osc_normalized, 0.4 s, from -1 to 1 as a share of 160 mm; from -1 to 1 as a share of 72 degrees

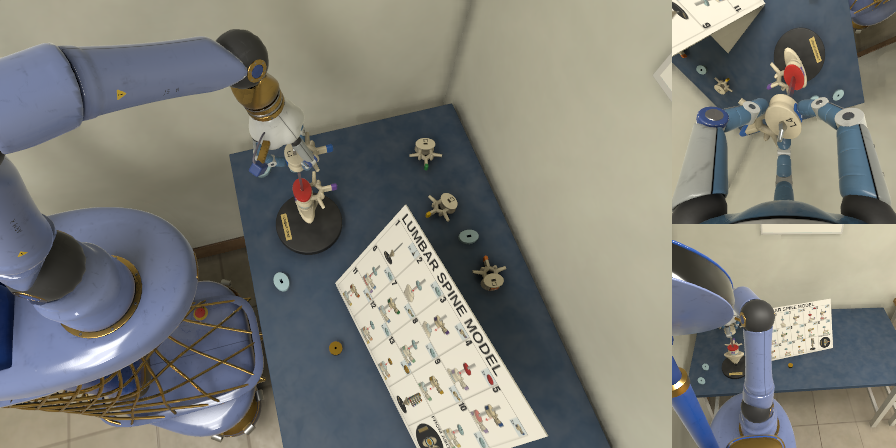R 478 123 305, 18 0 -98, -52 85 -9, 40, tips 0 -28 146, 22 13 145, -26 15 146. Base. Camera 457 -347 1001, 8 41 -91, 97 -25 -3

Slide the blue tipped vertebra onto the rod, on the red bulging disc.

[-0.004, 0.003, -0.172, 0.000, -0.166, -0.007, 0.64, 0.000, 0.000, 0.000, 0.011, 0.007, 0.005, 0.000, 0.000, 0.000, 0.000, 0.000, 0.000]
